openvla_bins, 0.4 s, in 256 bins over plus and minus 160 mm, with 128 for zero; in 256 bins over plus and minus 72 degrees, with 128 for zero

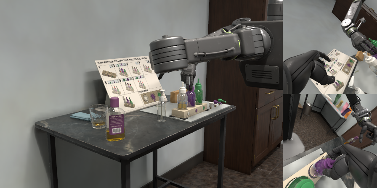R 240 -31 1427, 1 97 23, -38 21 -90, 25, tips 12 20 104, 21 57 105, 5 58 104, -8 34 50, -18 34 45. L 84 -88 1287, -7 62 78, 9 78 -62, 25, tips 6 -21 104, 17 -79 105, 5 -37 53, -9 -36 47, -18 -35 42. Base. Camera 397, -1 -98 -20

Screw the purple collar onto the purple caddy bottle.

127 128 129 129 179 139 38 128 117 133 129 134 130 128 133 130 128 129 127 128 129 127 128 128 128 128 128 128 78 128 128 128 128 128 128 128 128 128 128 128 128 128 128 128 128 128 128
